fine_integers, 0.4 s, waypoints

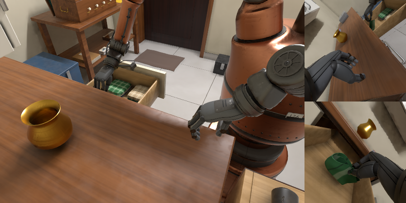R 300 -608 797, 37 1 -93, 93 0 37, 0, tips 13 31 106, 18 43 106, 5 42 106, -11 39 103. L 437 -163 953, -1 0 -100, -29 96 0, 36, tips 12 -15 104, 17 -64 105, 3 -64 105, -11 -64 102. Camera 763 -144 1319, -66 -34 -67, -45 89 -1
30004,-60772,79724,20204,20197,3984,0,1329,3125,10555,1790,4276,10571,453,4185,10570,-1077,3950,10294,43683,-16269,95253,4645,-30944,-10,3627,1238,-1495,10429,1724,-6402,10524,328,-6362,10489,-1071,-6386,10227

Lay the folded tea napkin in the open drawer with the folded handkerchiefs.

27778,-60782,76724,20246,20301,3810,0,1884,7371,7875,1474,1749,9161,401,2913,9894,-1035,3783,10214,43677,-16241,95245,4837,-30896,-11,3658,1223,-1507,10429,1720,-6396,10526,325,-6348,10487,-1136,-6306,10205
